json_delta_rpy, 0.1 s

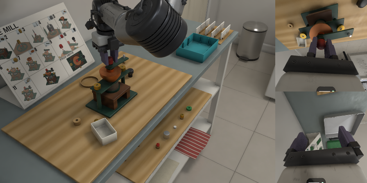R 583 -214 1226, 0 0 -100, 0 100 0, 94. L 185 6 1048, 0 0 -100, -90 43 0, 25. Base. Camera 829 525 1526, -68 -42 -60, -53 85 0

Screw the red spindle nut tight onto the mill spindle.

{"left": {"position": {"x": 0.0, "y": 0.1, "z": 0.0}, "rotation": {"roll": -0.3, "pitch": -0.2, "yaw": -0.2}, "grip": 0.41}}
